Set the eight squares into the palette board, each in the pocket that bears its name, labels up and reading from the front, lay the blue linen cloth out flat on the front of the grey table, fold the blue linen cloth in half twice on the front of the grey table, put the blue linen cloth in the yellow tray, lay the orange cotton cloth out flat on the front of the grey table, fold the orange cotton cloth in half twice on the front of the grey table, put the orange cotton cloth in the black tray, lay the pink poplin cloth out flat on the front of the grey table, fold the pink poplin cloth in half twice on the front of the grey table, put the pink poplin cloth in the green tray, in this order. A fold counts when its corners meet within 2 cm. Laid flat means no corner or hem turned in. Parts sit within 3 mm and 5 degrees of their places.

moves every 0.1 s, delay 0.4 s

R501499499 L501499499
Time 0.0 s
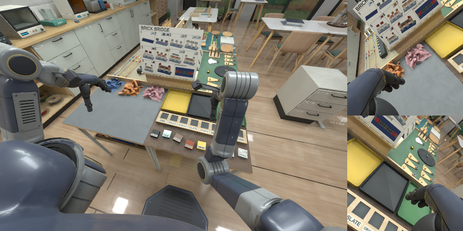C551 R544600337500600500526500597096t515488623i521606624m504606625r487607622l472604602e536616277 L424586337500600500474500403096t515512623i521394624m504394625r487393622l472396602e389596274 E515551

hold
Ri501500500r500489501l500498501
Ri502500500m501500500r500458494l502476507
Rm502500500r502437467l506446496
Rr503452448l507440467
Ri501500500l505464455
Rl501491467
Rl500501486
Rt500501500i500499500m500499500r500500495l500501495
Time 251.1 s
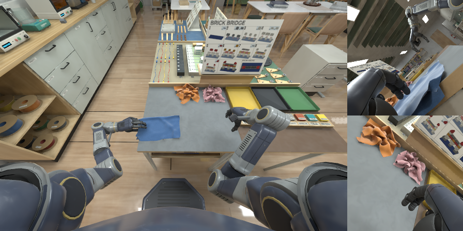C555 R576629328500600500500500600070t515504624i524589625m506589625r490540566l479539560e547631256 L450660337573564524434575500050t515486625i524421626m506420626r490460566l478461559e434626267 E500554

L501490499
L501491499
L501492499
L501494499t500499500
L500496498
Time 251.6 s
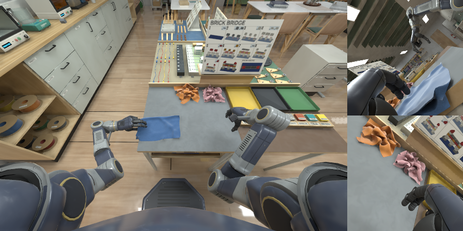C555 R576629328500600500500500600070t515504624i524589625m506589625r490540566l479539560e547631256 L451656337572564524434575500051t515486625i524421626m506420626r490460566l478461559e435627266 E500554

hold
hold
hold
L499497499
L498494499
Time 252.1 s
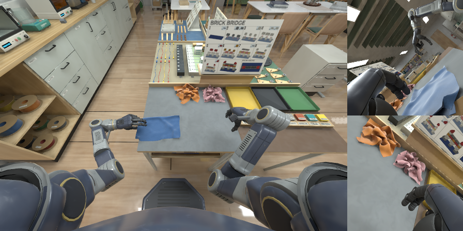C555 R576629328500600500500500600070t515504624i524589625m506589625r490540566l479539560e547631256 L451653337573564524434575500051t515487625i524421626m506420626r490460566l478461559e436627266 E500554

hold
hold
hold
L500500500t500495500i500505500m500505500
L499500500
L498501499t500495500i500506500m500505500
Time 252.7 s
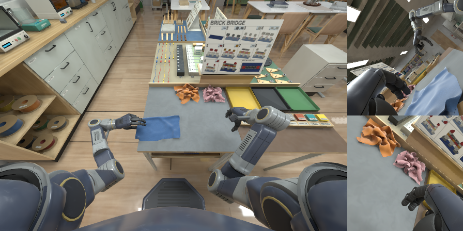C555 R576629328500600500500500600070t515504624i524589625m506589625r490540566l479539560e547631256 L451651336573564524434575500050t515486625i524421626m506420626r490460566l478461559e436627266 E500554

L499502499t500495500i500506500m500505500
L499502499t500495500i500506500m500505500
L498502499t500495500i500506500m500505500
L498502499t500495500i500506500m500506500
L499501499t500494500i500506500m500506500
L499500500t500494500i500506500m500506500
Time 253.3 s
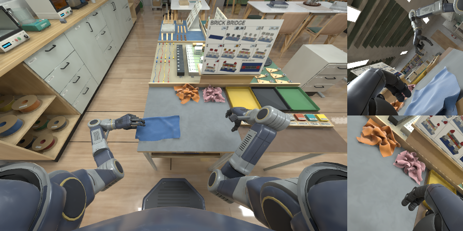C555 R576629328500600500500500600070t515504624i524589625m506589625r490540566l479539560e547631256 L450652337573564524434575500037t515480625i524428626m506427626r490460566l478461559e435627266 E500554

L499500500t500494500i500507500m500506500
Lt500494500i500507500m500506500
Lt500494500i500507500m500506500
Lt500494499i500507499m500506499
Lt500494499i500507499m500506499
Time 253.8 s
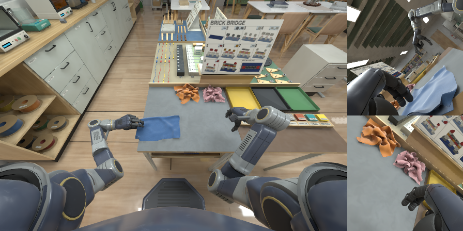C555 R576629328500600500500500600070t515504624i524589625m506589625r490540566l479539560e547631256 L449653337573564524434575500019t515471625i524438626m506436626r490460566l478461559e435627266 E500554

Lt500494500i500506499m500505500
Li499505499m500505500
Lt500493500m500506500
Lt500495498i499502499m500503498
L500499499t501489496i498505498m499505497r500500499
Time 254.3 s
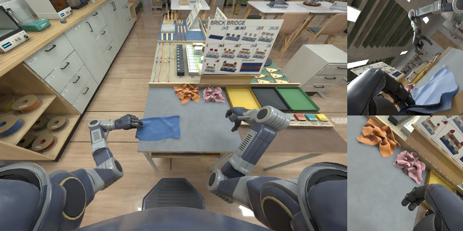C555 R576629328500600500500500600070t515504624i524589625m506589625r490540566l479539560e547631256 L449653337573564524434575500001t515463624i524448626m506446625r490460566l478461559e434627267 E500554

Lt501484495i498507497m499507496r500500497l501499497
Lt501483495i498508497m499508496
Lt501484495r500500497
Lr500500497l500500498
Lm499508496r500500497l500500498
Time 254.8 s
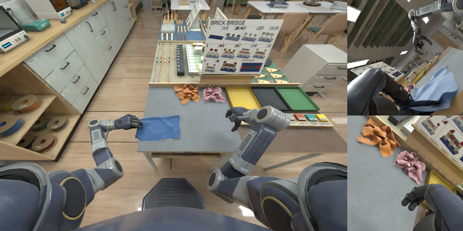C555 R576629328500600500500500600070t515504624i524589625m506589625r490540566l479539560e547631256 L449653337573564524434575500000t515463626i524449626m507447626r490460566l478461559e434627267 E500554

Lt501480493i496510496m499510495r500500497l500500498
Lt503471488i494514494m498514492r500500497l500499498
Lt503466485i494516493m498517491l500499498
Lr500499498l500499498
Li497518492l500499498
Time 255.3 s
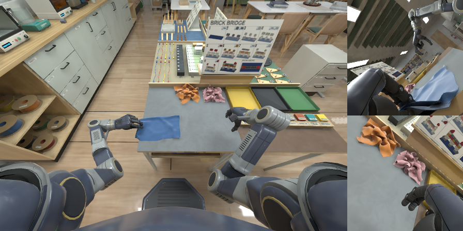C555 R576629328500600500500500600070t515504624i524589625m506589625r490540566l479539560e547631256 L449653337573564524434575500000t515462626i526450626m507447627r490460561l479460555e434627267 E500554

Lr500499498
Lr500499499
Li494516493
Lr499499499
Lr499499499
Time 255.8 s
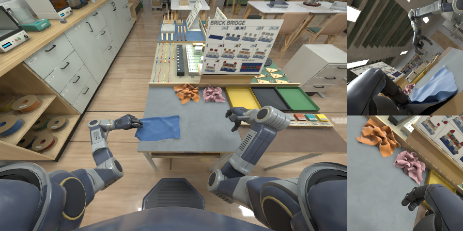C555 R576629328500600500500500600070t515504624i524589625m506589625r490540566l479539560e547631256 L449653337573564524434575500000t514462626i522449626m505448626r490459558l478459552e434627267 E500554

Li496518492
hold
Lr500499500
Li493516493
hold
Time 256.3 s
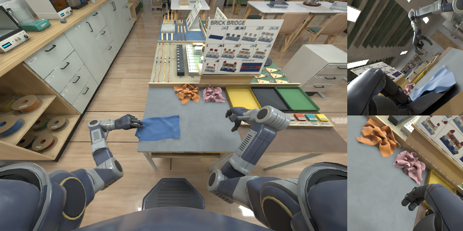C555 R576629328500600500500500600070t515504624i524589625m506589625r490540566l479539560e547631256 L449653337573564524434575500000t515461625i521448626m505450626r490458556l478458551e434627267 E500554

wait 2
L502496499500500502500
L504492499500500505500
L506488499500500509500
L508485499500500512500
L510483499500500513500
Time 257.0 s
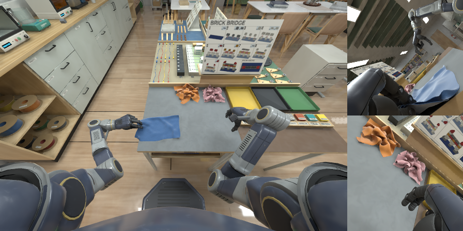C555 R576629328500600500500500600070t515504624i524589625m506589625r490540566l479539560e547631256 L449653337572565524434575500000t517460625i526449626m505452625r490457556l478458551e434627267 E500554

L511482500501500513500
L512482500500500514500
L513483501500500514500
L515485501500500514500
L517487500500500514500
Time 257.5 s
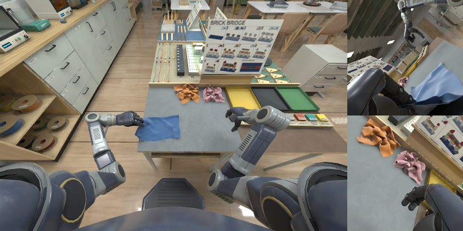C555 R576629328500600500500500600070t515504624i524589625m506589625r490540566l479539560e547631256 L453646337558578524420560500000t517460625i526449626m505452625r490457556l478458551e437628263 E500554

L519488500500500514500
L521489500501500514500t502468485
L522491500501500514500
L523492501500500514500
L524493501500500514500
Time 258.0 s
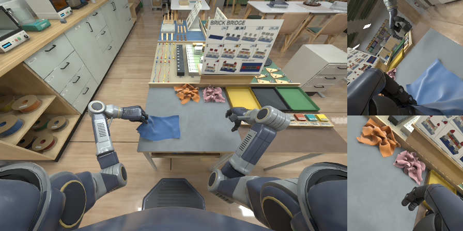C555 R576629328500600500500500600070t515504624i524589625m506589625r490540566l479539560e547631256 L460639337535590524407536500000t517460625i526449626m505452625r490457556l478458551e439629263 E500554

L524495501500500514500
L524497501500500514500
L524498500500500514500
L523501500500500514500
L522503501501500514500
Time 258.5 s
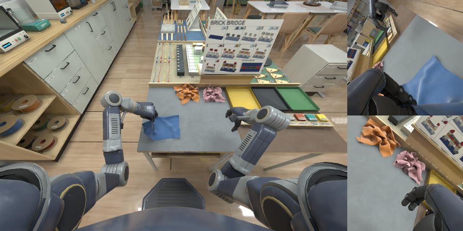C555 R576630328500600500500500600070t515504624i524589625m506589625r490540566l479539560e547631256 L471635338509596525400510500000t517460625i526449626m505452625r490457556l478458551e441628266 E500554

L522506500501500514500
L522507499500500514500
L521509499500500514500
L520510500500500514500
L521512500500501513500
